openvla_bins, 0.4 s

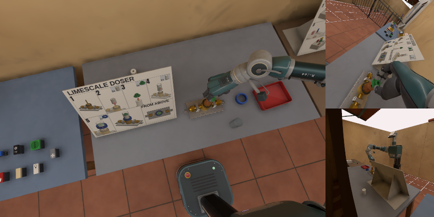R 217 -51 708, 1 27 96, -97 24 -6, 11, tips 15 33 124, 24 60 125, 6 59 125, -10 42 56, -22 42 51. Base. Camera 832, -1 -27 -96

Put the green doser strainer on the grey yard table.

137 171 126 128 128 128 0 128 128 128 128 128 128 128 128 128 128 128 128 128 128 128 128 128 128
